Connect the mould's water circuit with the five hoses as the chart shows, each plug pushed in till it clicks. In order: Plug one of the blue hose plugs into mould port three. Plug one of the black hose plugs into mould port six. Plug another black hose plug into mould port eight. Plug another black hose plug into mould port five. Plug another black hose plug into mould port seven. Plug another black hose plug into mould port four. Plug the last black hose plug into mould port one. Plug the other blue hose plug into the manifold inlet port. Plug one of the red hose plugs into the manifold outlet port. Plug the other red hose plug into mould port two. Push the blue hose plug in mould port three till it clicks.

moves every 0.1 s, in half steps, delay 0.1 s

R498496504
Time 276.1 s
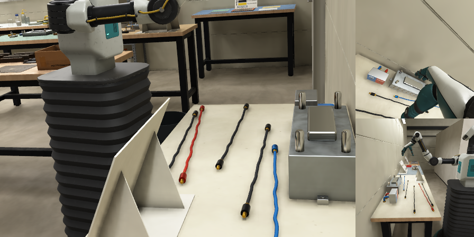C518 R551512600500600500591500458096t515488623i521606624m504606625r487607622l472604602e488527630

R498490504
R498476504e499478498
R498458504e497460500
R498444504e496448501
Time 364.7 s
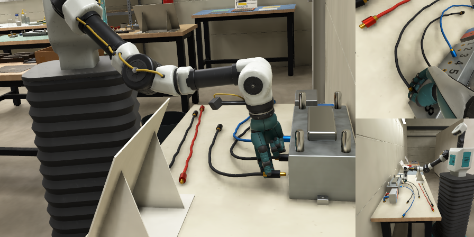C518 R546620510511583446513553584010t517534625i524560626m506560626r490543556l478541551e473564556

hold
hold
R498492500500496498500
R498490500497494497500
R498490500497494497500
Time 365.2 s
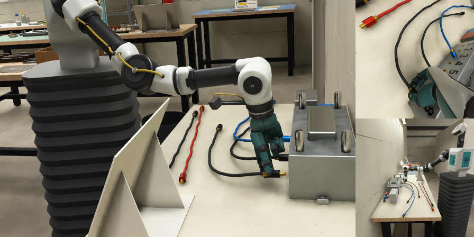C518 R546620510513583445512553584010t517534625i524560626m506560626r490543556l478541551e472564555

R500492502499496496500
R500492502499496496500
R500494502500496498500
R502496500
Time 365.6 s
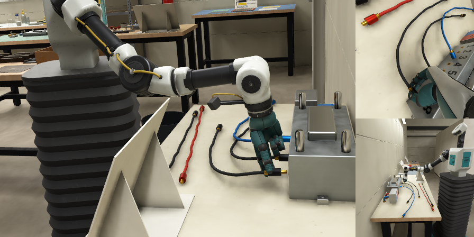C518 R546619510516582445510554584010t517534625i524560626m506560626r490543556l478541551e471565555

R506494499
R506494501
R504494501
R500496502
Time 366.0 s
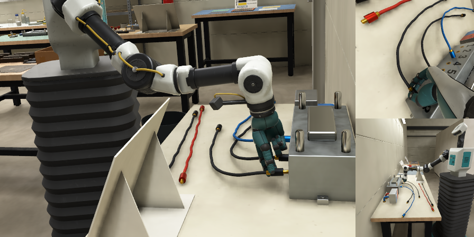C518 R548619509516582445510554584010t517534625i524560626m506560625r490543556l478541551e474563556

hold
hold
R489496504
R479496507
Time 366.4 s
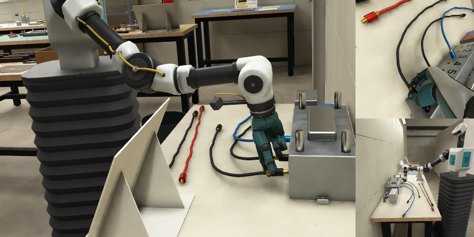C518 R547619509516582445510554584010t517534625i524560626m506560626r490543556l478541551e473564555

R479496507
hold
hold
hold
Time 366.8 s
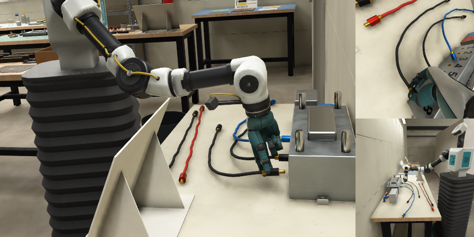C518 R545619510516582445510554584010t517534625i524560626m506560626r490543556l478541551e470566554

hold
R500500502
R502502502500498498500
R504502501
R504500501
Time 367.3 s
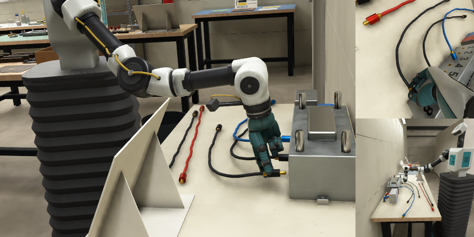C518 R546620510517582445510554584010t517534625i524560626m506560626r490543556l478541551e470566555

R506498501498500498500
R508498500
R506496501
R504496501
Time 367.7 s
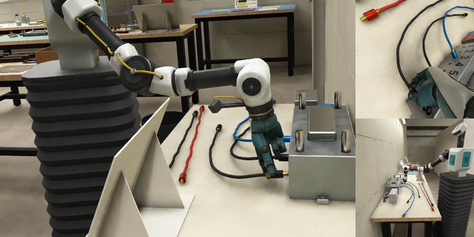C518 R548621509517582445510554583010t517534625i524560626m506560625r490543556l478541551e473564556

hold
hold
hold
R491496504
R481496506
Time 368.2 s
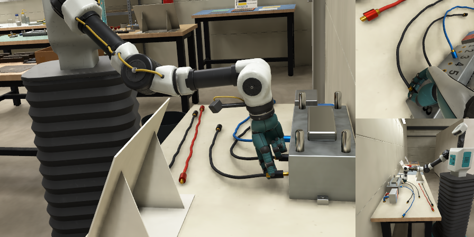C518 R548621509517582445510554583010t517534625i524560626m506560625r490543556l478541551e473564556

R481496506
hold
hold
hold
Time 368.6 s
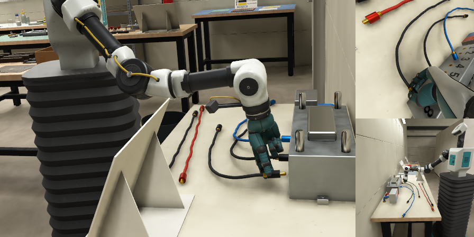C518 R546621510518581445510554583010t517534625i524560626m506560626r490543556l478541551e469567555

hold
R500490502
R502486502
R502484502502500500500
R502486500
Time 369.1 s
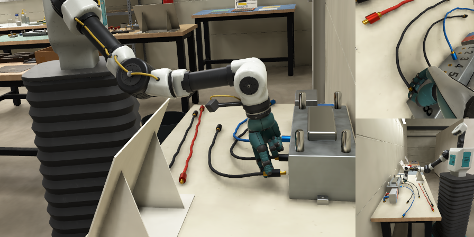C518 R546619510518581445510554583010t517534625i524560626m506560626r490543556l478541551e470566554

R504488499
R508492500
R506496501
R504496501
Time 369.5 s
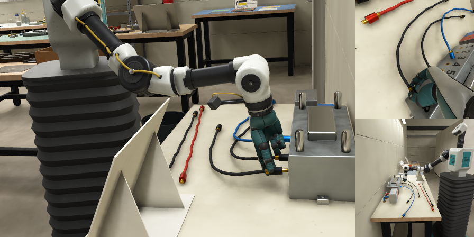C518 R548618509518582446510553584010t517534625i524560626m506560626r490543556l478541551e472564555

hold
hold
hold
R491496504
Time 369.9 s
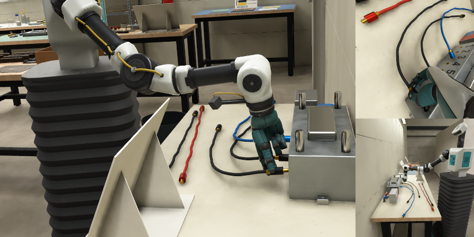C518 R548618509517582446510553584010t517534625i524560626m506560626r490543556l478541551e473564555

R481496506
R481496506
R489496504
hold
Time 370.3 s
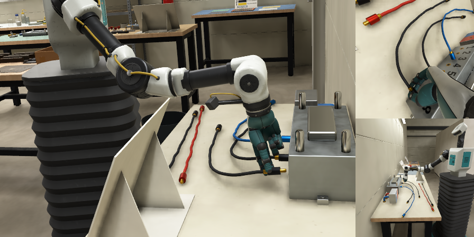C518 R546618510518582445510554584010t517534625i524560626m506560626r490543556l478541551e469566554

hold
hold
R500502502
R502508500
R502510500498500500500
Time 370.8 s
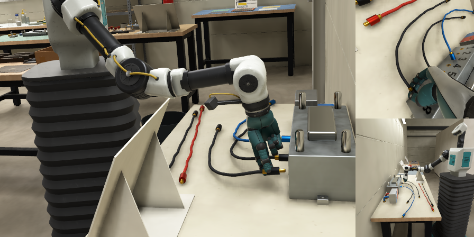C518 R546619510518582445510554584010t517534625i524560626m506560626r490543556l478541551e470566554

R504506501
R506500501
R508496500
R506496501500500498500
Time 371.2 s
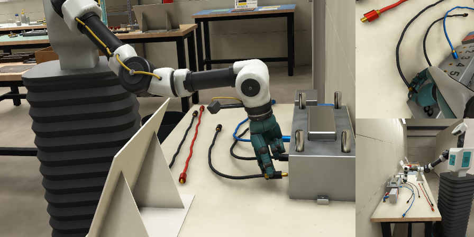C518 R547621509517582445510554583010t517534625i524560626m506560626r490543556l478541551e472565556

hold
hold
hold
R491496504
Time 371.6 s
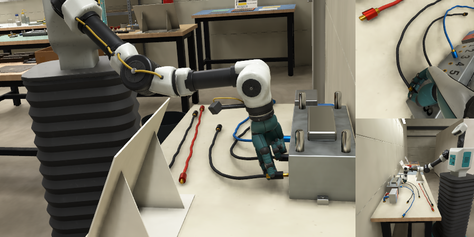C518 R548621509518581445511554583010t517534625i524560626m506560626r490543556l478541551e473565556

R481494506
R481496506
hold
hold
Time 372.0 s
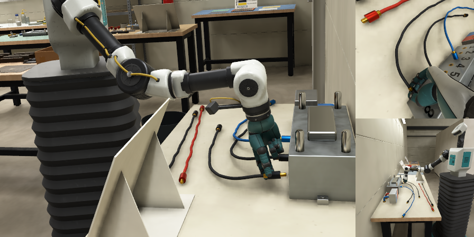C518 R546621510518581445511554583010t517534625i524560626m506560626r490543556l478541551e469567554

hold
R501492504
R503490503
R505488503
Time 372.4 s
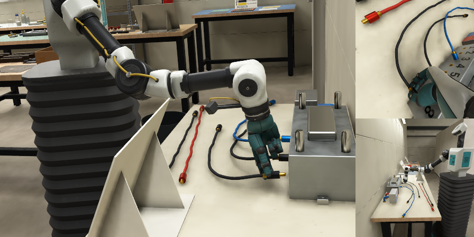C518 R546621510518581445511554583010t517534625i524560626m506560626r490543556l478541551e469567555

R505488503
R507490503
R506494501
R506496501
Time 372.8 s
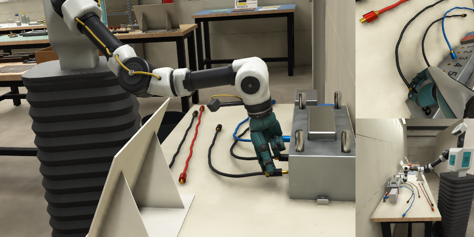C518 R548620510518581445511554583010t517534625i524560626m506560626r490543556l478541551e471565555

R502496502
hold
hold
hold
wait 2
